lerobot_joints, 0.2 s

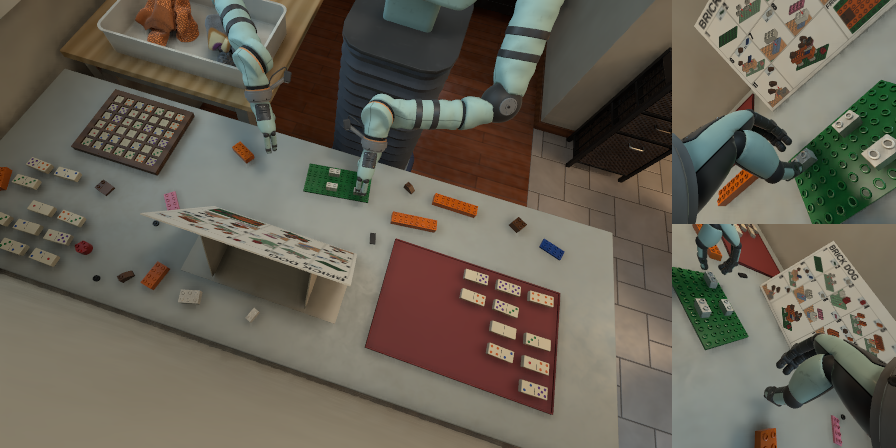R joints 20 55 -40 109 56 -57 33, 428 -231 852, 0 0 -100, 86 50 0, 29, tips 13 19 104, 18 60 105, 4 60 105. L joints 36 17 -65 90 28 -99 118, 427 31 795, 3 -1 -100, -97 -23 -3, 26, tips 12 -20 104, 17 -59 105, 4 -58 106. Torso joints 329. Base. Camera 900 81 1597, -38 -8 -92, -35 93 6
{"right_j1.pos": 19.7, "right_j2.pos": 54.5, "right_j3.pos": -39.5, "right_j4.pos": 108.6, "right_j5.pos": 56.4, "right_j6.pos": -56.7, "right_j7.pos": 32.8, "right_grip.pos": 35, "right_thumb_x.pos": 12.8, "right_thumb_y.pos": 18.7, "right_thumb_z.pos": 104.3, "right_index_x.pos": 17.7, "right_index_y.pos": 59.7, "right_index_z.pos": 105.4, "right_middle_x.pos": 3.6, "right_middle_y.pos": 59.9, "right_middle_z.pos": 105.1, "left_j1.pos": 35.5, "left_j2.pos": 17.2, "left_j3.pos": -65.2, "left_j4.pos": 89.8, "left_j5.pos": 28.1, "left_j6.pos": -99.2, "left_j7.pos": 117.6, "left_grip.pos": 32, "left_thumb_x.pos": 12.2, "left_thumb_y.pos": -20.1, "left_thumb_z.pos": 104.4, "left_index_x.pos": 17.4, "left_index_y.pos": -58.6, "left_index_z.pos": 105.2, "left_middle_x.pos": 3.8, "left_middle_y.pos": -58.4, "left_middle_z.pos": 105.6, "t1.pos": 329.4, "forward.pos": 0.0, "left.pos": 0.0, "turn_left.pos": 0.0}

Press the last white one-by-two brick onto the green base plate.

{"right_j1.pos": 19.7, "right_j2.pos": 54.5, "right_j3.pos": -39.5, "right_j4.pos": 108.7, "right_j5.pos": 56.4, "right_j6.pos": -56.8, "right_j7.pos": 32.9, "right_grip.pos": 36, "right_thumb_x.pos": 12.9, "right_thumb_y.pos": 17.9, "right_thumb_z.pos": 104.2, "right_index_x.pos": 17.6, "right_index_y.pos": 60.4, "right_index_z.pos": 105.4, "right_middle_x.pos": 3.5, "right_middle_y.pos": 60.3, "right_middle_z.pos": 105.1, "left_j1.pos": 35.2, "left_j2.pos": 22.1, "left_j3.pos": -62.8, "left_j4.pos": 98.9, "left_j5.pos": 32.9, "left_j6.pos": -103.9, "left_j7.pos": 115.4, "left_grip.pos": 32, "left_thumb_x.pos": 12.3, "left_thumb_y.pos": -19.9, "left_thumb_z.pos": 104.4, "left_index_x.pos": 17.4, "left_index_y.pos": -57.8, "left_index_z.pos": 105.2, "left_middle_x.pos": 3.8, "left_middle_y.pos": -58.3, "left_middle_z.pos": 105.6, "t1.pos": 329.3, "forward.pos": 0.0, "left.pos": -0.1, "turn_left.pos": 0.0}
